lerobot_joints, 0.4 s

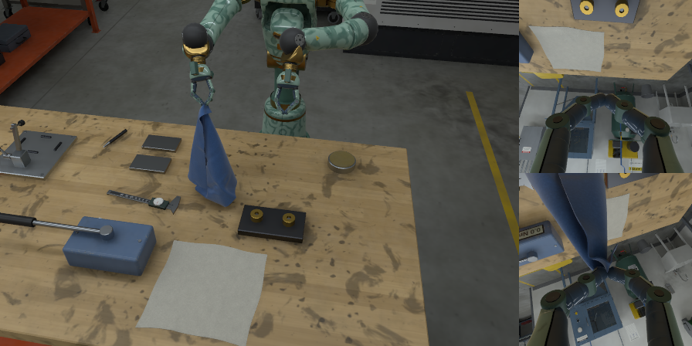R joints 61 20 -23 77 39 -84 -63, 579 -150 1202, 62 24 -75, 0 95 31, 0, tips 0 -4 95, 0 6 95. L joints 89 20 -80 71 55 -74 -37, 578 60 1201, 61 0 -79, 0 100 0, 0, tips 0 4 95, 0 -4 96. Torso joints 546. Camera 1512 157 1829, -73 -13 -67, -17 99 0
{"right_j1.pos": 60.5, "right_j2.pos": 20.1, "right_j3.pos": -23.2, "right_j4.pos": 76.6, "right_j5.pos": 39.0, "right_j6.pos": -84.3, "right_j7.pos": -63.4, "right_grip.pos": 0, "right_thumb_x.pos": 0.0, "right_thumb_y.pos": -4.1, "right_thumb_z.pos": 94.9, "right_index_x.pos": 0.0, "right_index_y.pos": 6.4, "right_index_z.pos": 95.2, "left_j1.pos": 88.9, "left_j2.pos": 19.9, "left_j3.pos": -80.0, "left_j4.pos": 71.1, "left_j5.pos": 55.3, "left_j6.pos": -73.9, "left_j7.pos": -37.0, "left_grip.pos": 0, "left_thumb_x.pos": 0.0, "left_thumb_y.pos": 3.9, "left_thumb_z.pos": 95.0, "left_index_x.pos": 0.0, "left_index_y.pos": -3.9, "left_index_z.pos": 96.2, "t1.pos": 546.4}

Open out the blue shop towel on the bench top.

{"right_j1.pos": 60.5, "right_j2.pos": 20.1, "right_j3.pos": -23.2, "right_j4.pos": 76.6, "right_j5.pos": 39.0, "right_j6.pos": -84.3, "right_j7.pos": -63.4, "right_grip.pos": 0, "right_thumb_x.pos": 0.0, "right_thumb_y.pos": 6.8, "right_thumb_z.pos": 88.8, "right_index_x.pos": 0.0, "right_index_y.pos": -10.3, "right_index_z.pos": 85.7, "left_j1.pos": 88.9, "left_j2.pos": 19.9, "left_j3.pos": -80.0, "left_j4.pos": 71.1, "left_j5.pos": 55.3, "left_j6.pos": -73.9, "left_j7.pos": -37.0, "left_grip.pos": 0, "left_thumb_x.pos": 0.0, "left_thumb_y.pos": 2.0, "left_thumb_z.pos": 93.9, "left_index_x.pos": 0.0, "left_index_y.pos": 0.4, "left_index_z.pos": 94.2, "t1.pos": 546.4}
